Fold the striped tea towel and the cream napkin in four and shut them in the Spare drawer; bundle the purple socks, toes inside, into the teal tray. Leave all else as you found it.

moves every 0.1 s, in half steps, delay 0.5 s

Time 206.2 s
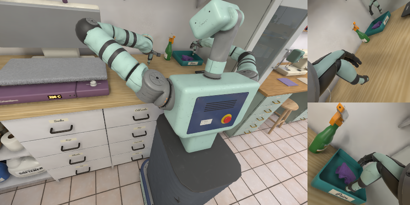C541 R592599535496595532490468594070t512498605i518581605m504580606e657571454 L505600466504598521484521404038t513486604i518436605m503435606e445543387

hold
hold
hold
hold
hold
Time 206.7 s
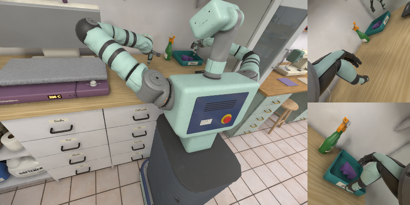C541 R591597529496595531490469594070t512498605i518581605m504580606e658570453 L505601466504598521484521404038t513486604i518436605m503435606e445543387

hold
hold
hold
hold
hold
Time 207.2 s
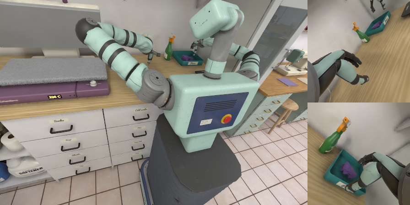C541 R591597529496595531489469594070t512498605i518581605m504580606e658570453 L505600466503598521484521404038t513486604i518436605m503435606e445543387

hold
hold
hold
hold
hold
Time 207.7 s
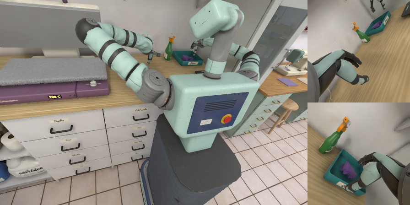C541 R591597529496595531489469594070t512498605i518581605m504580606e658570453 L505600466503598521484521404038t513486604i518436605m503435606e445543387

done
